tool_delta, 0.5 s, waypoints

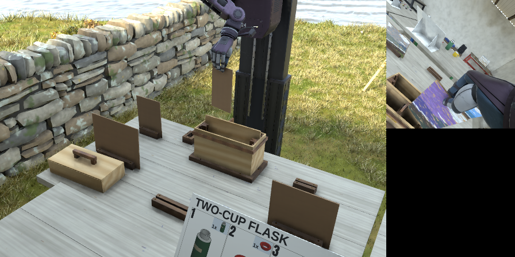R 114 516 1369, -5 100 -7, -51 -9 -85, 0, tips 13 33 104, 16 44 106, 4 42 104, -10 40 102, -23 39 92. Base. Camera 893, 0 49 87, 100 -1 0

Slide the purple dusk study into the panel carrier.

R496503511499498491500t500524489i500484493m500492495r501497499l500500500 B500500500
